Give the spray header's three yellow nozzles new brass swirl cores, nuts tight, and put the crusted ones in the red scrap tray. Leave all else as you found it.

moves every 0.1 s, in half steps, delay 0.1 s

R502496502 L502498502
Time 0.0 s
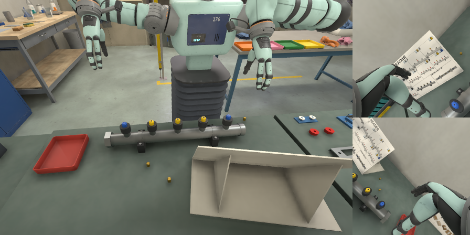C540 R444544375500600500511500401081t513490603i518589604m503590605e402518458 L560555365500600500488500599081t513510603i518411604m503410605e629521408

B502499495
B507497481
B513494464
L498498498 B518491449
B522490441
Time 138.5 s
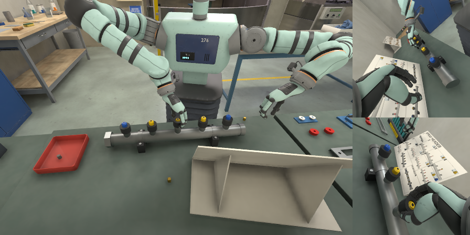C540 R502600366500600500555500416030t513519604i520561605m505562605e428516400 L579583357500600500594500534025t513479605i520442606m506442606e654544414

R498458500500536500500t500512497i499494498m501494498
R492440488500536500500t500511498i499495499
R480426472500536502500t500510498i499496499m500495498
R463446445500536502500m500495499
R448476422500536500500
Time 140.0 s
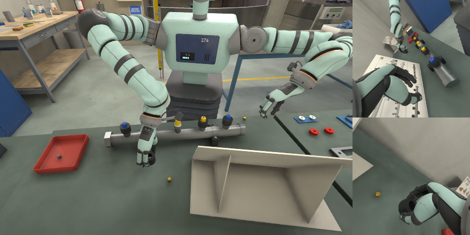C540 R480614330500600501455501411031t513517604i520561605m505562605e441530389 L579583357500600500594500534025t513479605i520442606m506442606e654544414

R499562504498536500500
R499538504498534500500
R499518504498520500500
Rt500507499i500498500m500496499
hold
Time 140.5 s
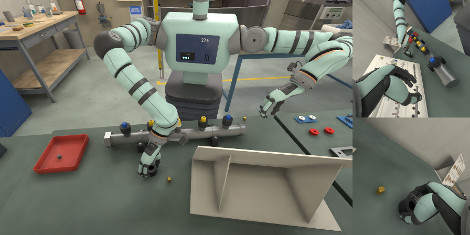C540 R480626330500600500433500426031t513517604i520561605m505562605e448538386 L579583357500600500594500534025t513479605i520442606m506442606e654544414

R498498502500500502500
Ri499497500
hold
Rt500505499m500497499
Rt500502500i500499500m500499500
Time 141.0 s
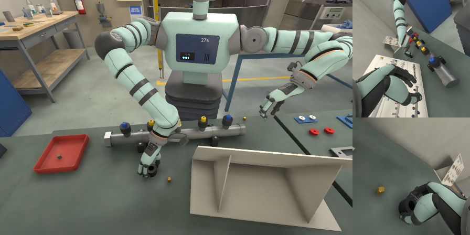C540 R480626330499600500433500426032t513517604i520561606m505562605e448538386 L579583357500600500594500534025t513479605i520442606m506442606e654544414

Rt500499500i500501500m500501500
R497496504500498498500t500499500i500502500m500501500
Rt500498500i500503500m500502500
Rt500498500i500503500m500503500
Rt500495500i500505500m500505500
hold
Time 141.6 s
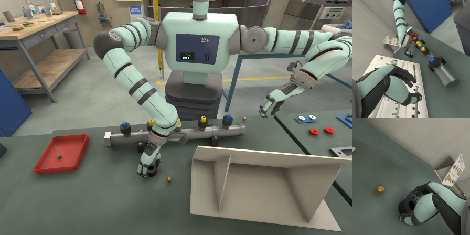C540 R479626330500600500434500425039t512514604i520565606m506566606e447538386 L579583357500600500594500534025t513479605i520442606m506442606e654544414

R500496502
R500486502
R500470502500502500500
R500446502
R497424504
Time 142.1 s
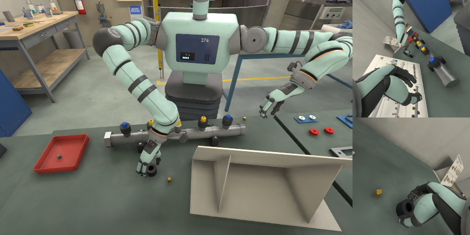C540 R480620330500600500433500426045t512511604i520568606m506569606e447534386 L579583357500600500594500534025t513479605i520442606m506442606e654544414

R497406504
R501398506
R508396515
R516400527
R527416547
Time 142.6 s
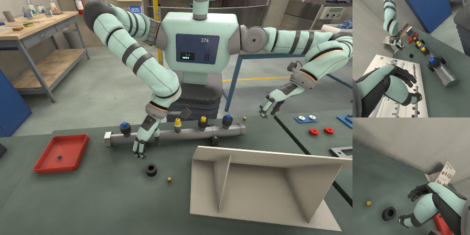C540 R481594333500600500433500426045t512511604i520568606m506569606e444515392 L579583357500600500594500534025t513479605i520442606m506442606e654544414

R538434565
R546456577
R551478586
R554490590
R552502588
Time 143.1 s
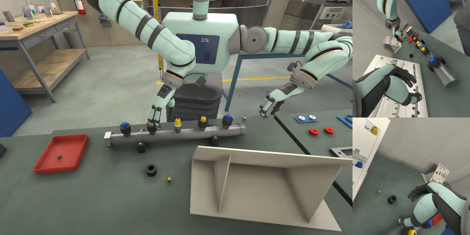C540 R494584353500600500433500426045t512511604i520568606m506569606e449504396 L579583358500600500594500534025t513479605i520442606m506442606e654544414

R548524579
R538546565
R522556538
R506554513e514544476
R499540504
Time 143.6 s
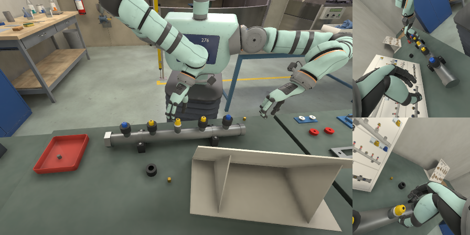C540 R503596366500600500433500426045t512511604i520568606m506569606e458510391 L579583357500600500594500534025t513479605i520442606m506442606e654544414

R497526504
R497512504
hold
hold
hold
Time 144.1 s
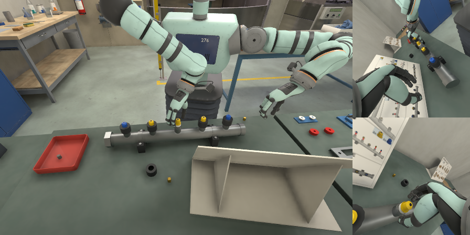C540 R503599367500600500433500426045t512511604i520568606m506569606e458512390 L579583358500600500594500534025t513479605i520442606m506442606e654544414

R498498500t500504500i500497500m500497500
Rt500510500i500492500m500491500
Rt500513500i500488500m500487500
R500496502500498500500t500512500i500487500m500487500
Rt500511500i500488500m500488500
Rt500504500i500493500m500494500
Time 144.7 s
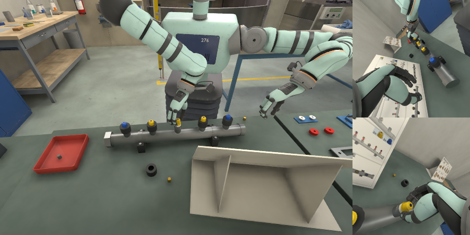C540 R503599366500600501434500425020t512523605i520555606m506556606e458512390 L579583357500600500594500534025t513479605i520442606m506442606e654544414

Rt500503500i500496499m500495499
R498496502498498500500t501502499m500498499
Rt501507498i499497499m500496498
Rt501510497i499496499m499496498
R500498502500498500500
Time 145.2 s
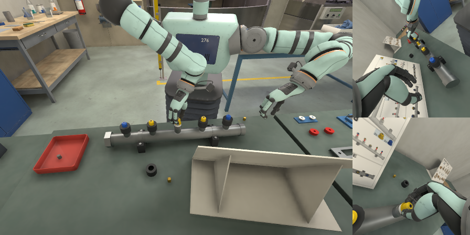C540 R503599366500600500434500425013t513526604i520550605m506551606e458512390 L579583357500600500594500534025t513479605i520442606m506442606e654544414

Rt501510497i499495499m500495498
Rm500495498
R497496504t500506499i500496499m500496499
hold
R498496502500498500500
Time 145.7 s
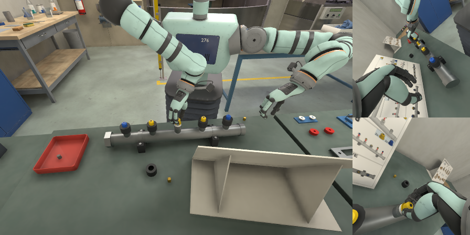C540 R503599366500600500435500424012t513526604i520550606m505551606e458512390 L579583357500600500594500534025t513479605i520442606m506442606e654544414

Rt500507498i499497499
hold
R499486504500504500500
R497472504500508500500
R496448501
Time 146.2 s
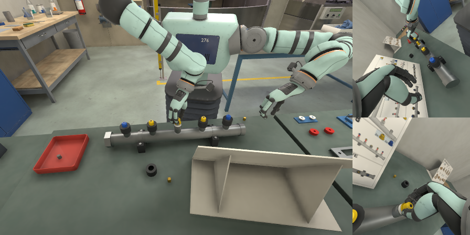C540 R503597366500600500434500425012t513526604i520550606m505551606e458510391 L579583357500600500594500534025t513479605i520442606m506442606e654544414

R489432492
R467440468
R445458442
R433478426
R430492419
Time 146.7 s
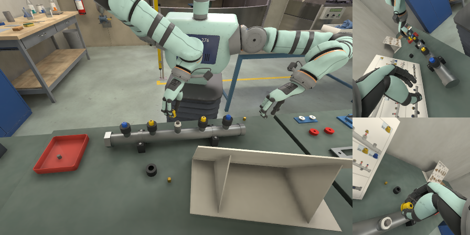C540 R494584357500600500433500426012t513526604i520550606m505551606e448504397 L579583358500600500594500534025t513479605i520442606m506442606e654544414

R430496419t500508498m500496498
R428498419t500509497i500496499m500495498
R428502421t500510497
R430510423
R435530426
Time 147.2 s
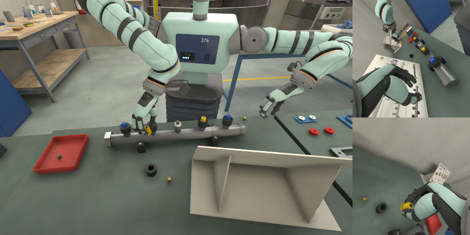C540 R475585334500600501433501426011t512526604i520549606m505551606e439510396 L579583357500600500594500534025t513479605i520442606m506442606e654544414

R442552434
R454574450
R469590466
R483600483
R495604495
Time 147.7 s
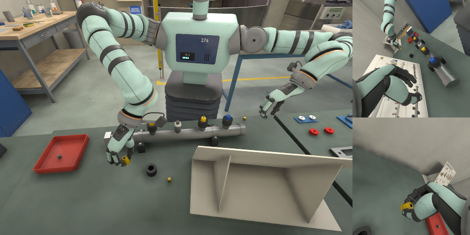C540 R463603320500600501433501426011t512526604i520549606m505551606e439527390 L579583357500600500594500534025t513479605i520442606m506442606e654544414

R500598502
R499584504
R501560504
R501536504
R500516502
